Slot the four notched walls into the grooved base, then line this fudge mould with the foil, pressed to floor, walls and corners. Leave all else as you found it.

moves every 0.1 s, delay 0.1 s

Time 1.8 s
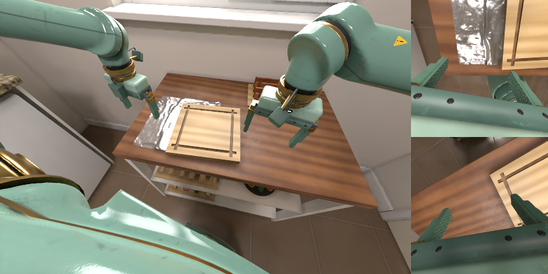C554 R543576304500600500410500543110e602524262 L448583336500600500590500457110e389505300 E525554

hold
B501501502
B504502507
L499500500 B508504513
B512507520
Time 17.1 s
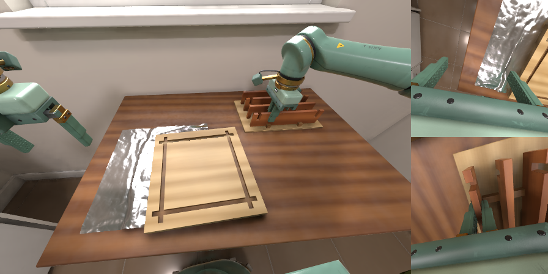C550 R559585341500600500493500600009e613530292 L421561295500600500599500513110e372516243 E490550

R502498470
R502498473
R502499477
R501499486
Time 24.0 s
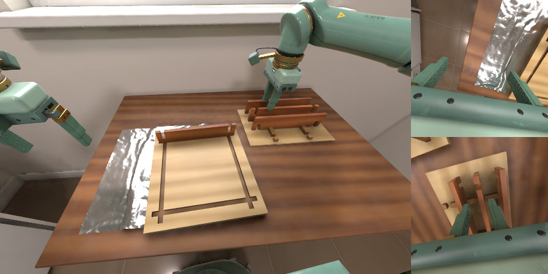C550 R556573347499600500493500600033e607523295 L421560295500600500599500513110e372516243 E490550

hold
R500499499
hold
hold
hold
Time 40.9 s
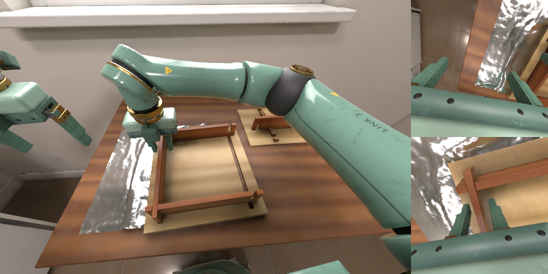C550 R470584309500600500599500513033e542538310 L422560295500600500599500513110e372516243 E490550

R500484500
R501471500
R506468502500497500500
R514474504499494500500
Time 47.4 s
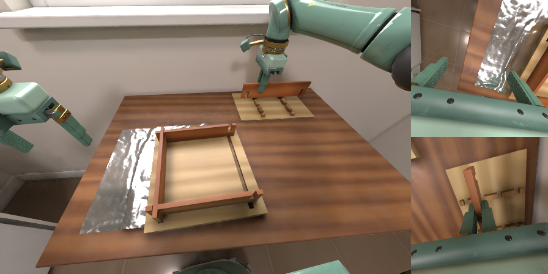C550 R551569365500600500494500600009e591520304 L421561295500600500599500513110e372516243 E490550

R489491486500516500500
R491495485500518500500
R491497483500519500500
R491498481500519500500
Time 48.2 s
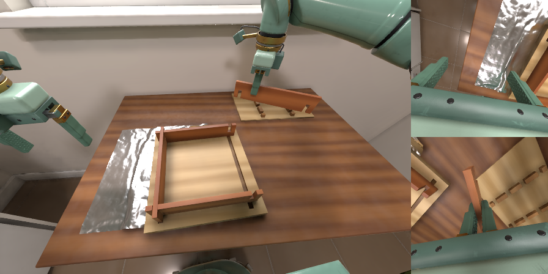C550 R542564351500600500542500591009e594519302 L421560295500600500599500513110e372516243 E490550

R491499481500519500500
R491499480500519500500
R492499480499519500500
R492499480499519500500
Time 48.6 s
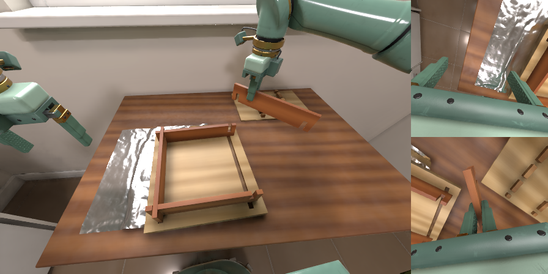C550 R537564343500600501566499575009e596520302 L421560295500600500599500513110e372516243 E490550

R491499480500518500500
R491499481500518500500
R491499481499519500500
R491499481499519500500
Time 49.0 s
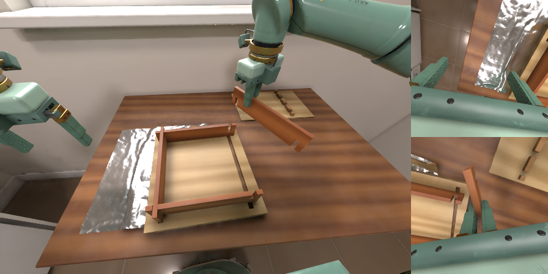C550 R534564334500600501585499553009e597522302 L421560295500600500599500513110e372516243 E490550

R491499482500518500500
R492500483500519500500
R491500483500518500500
R489500480500513500500
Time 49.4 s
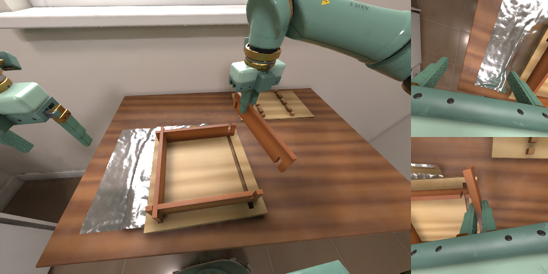C550 R530564327500600501596499527009e596524302 L421560295500600500599500513110e372516243 E490550

R487501476499508500500
R486506475e491511506
R487509478
R492507487
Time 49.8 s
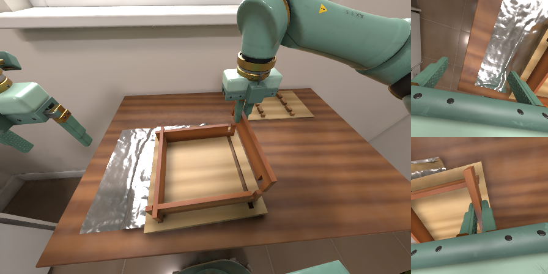C550 R524566317501600500599499513009e593527304 L421560295500600500599500513110e372516243 E490550

hold
hold
hold
R500501502
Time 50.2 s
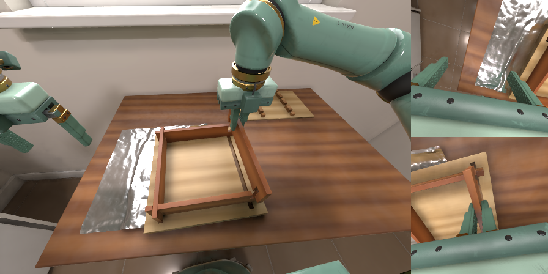C550 R522568314500600500599500513009e592528305 L421560295500600500599500513110e372516243 E490550

R500504504500501501500
R500509503
R500513501
R500515500
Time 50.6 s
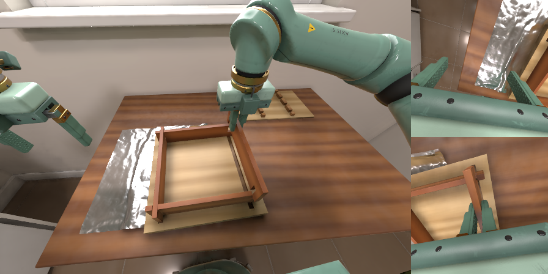C550 R522571316499600500599501512009e592530305 L421560295500600500599500513110e372516243 E490550

R500514499
R500513499
R500510499
R500506499
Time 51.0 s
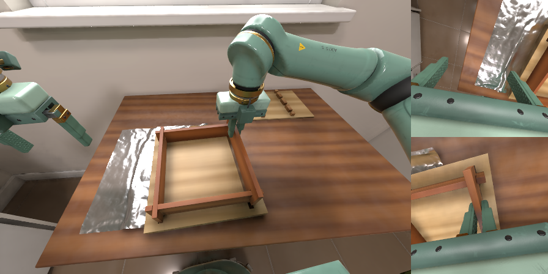C550 R522577315500600500599500512009e593534305 L421560295500600500599500513110e372516243 E490550

R500504500
hold
hold
hold
R500503500
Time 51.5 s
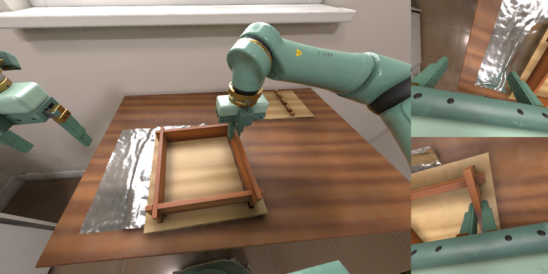C550 R522579315500600500599500512009e593535305 L421560295500600500599500513110e372516243 E490550

R500507500500500499500
R500508500
R500508500
R500508500
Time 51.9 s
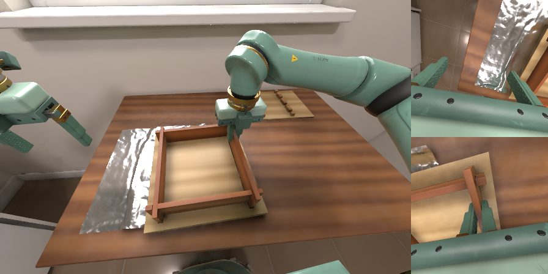C550 R522581316501600499599500513009e592536306 L421560295500600500599500513110e372516243 E490550

R500507500
R500504500
hold
hold
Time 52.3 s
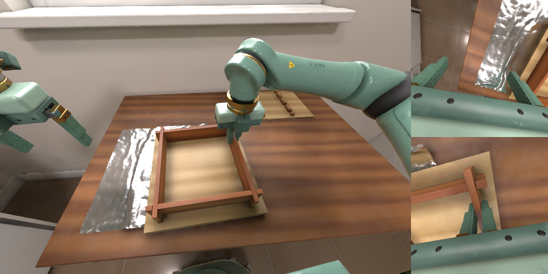C550 R522584316500600500599500513009e593538306 L421560295500600500599500513110e372516243 E490550

R500502501500500500515 L507507504500501500460
R500502498500500500512 L513515508500503500460
R502506487 L515523508499503500460
R505507474 L513526506500503500460
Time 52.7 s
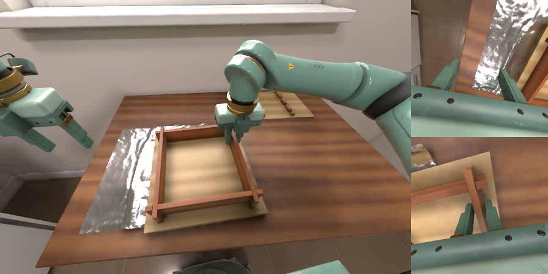C550 R522585315500600500599500513021e593538305 L425565297500600500599500510070e373517246 E490550

R506507469 L509524503500502500465
R504507471 L504520501
R502505483 L501512500
hold
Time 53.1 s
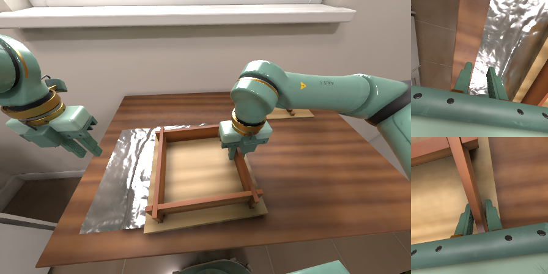C550 R523588303500600500599500513021e595542304 L428575298500600499600500508028e374521251 E490550

hold
R500499499500500500478 L500499499
hold
hold
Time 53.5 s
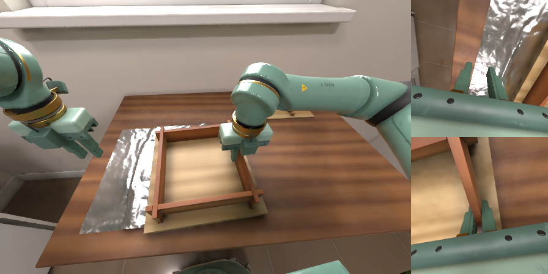C550 R524588302500600500599500513009e595542304 L428575298500600499600500508028e374522250 E490550

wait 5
L500499499
hold
hold
L500512499
L499524498
L498529498501500500500
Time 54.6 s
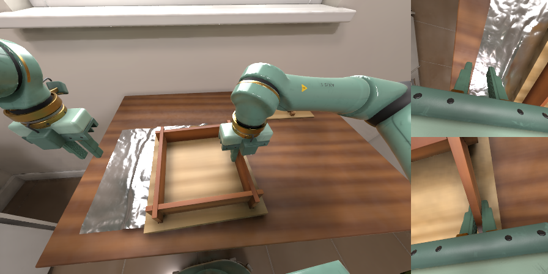C550 R523588302500600500599500513009e595542304 L428577298500600499600500508028e374523250 E490550

L499528498
L500523498
L501517499
L501513499
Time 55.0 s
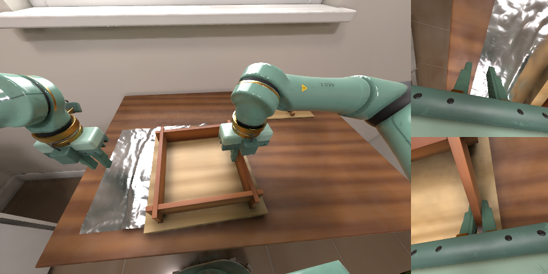C550 R524588302500600500599500513009e595542304 L428589297500600500600500508028e373529250 E490550

L501511499
L503506499
L505502500500500500486
L506501501
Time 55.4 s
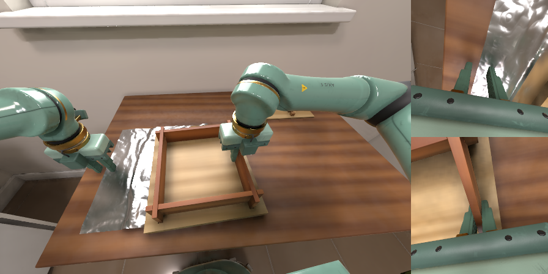C550 R524588302500600500599500513009e595542304 L428594297500600500600500508028e373532251 E490550

L505501501500500500476
L504501500
L504501500
hold
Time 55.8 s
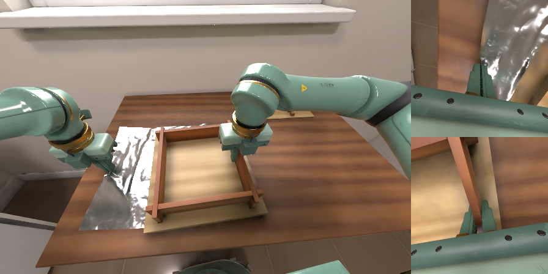C550 R524588302500600500599500513009e595542304 L430594298500600500600500508001e374531253 E490550

hold
hold
hold
hold
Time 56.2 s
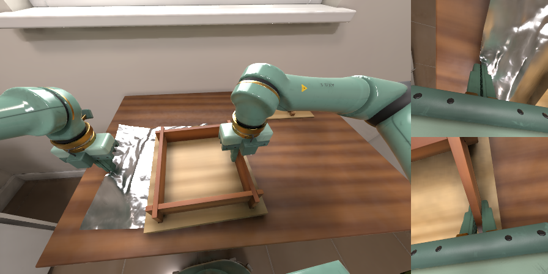C550 R524588302500600500599500513009e595542304 L431594298500600500600500508001e374531254 E490550

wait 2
L492498498
L482496497
L472496496
L463497496
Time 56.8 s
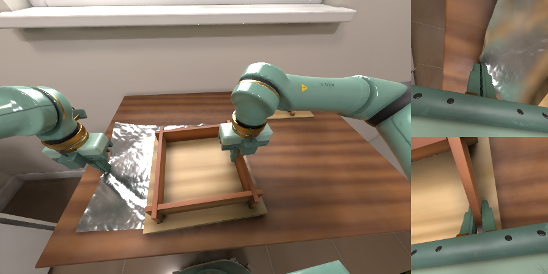C550 R523588302499600500599501513009e595542304 L427593297501600500600499508001e373531250 E490550

L458498495
L457498495
L456497494
L455496494
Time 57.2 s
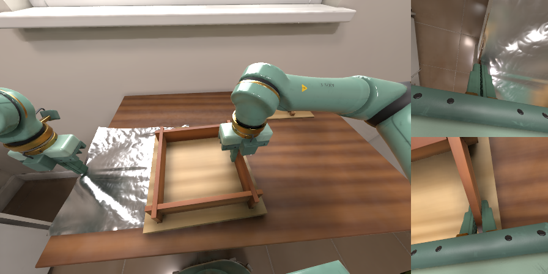C550 R523588302500600500599500513009e595542304 L412592296501600500600499508001e367533238 E490550

L455497494
L456498493
L456497493
L457497493
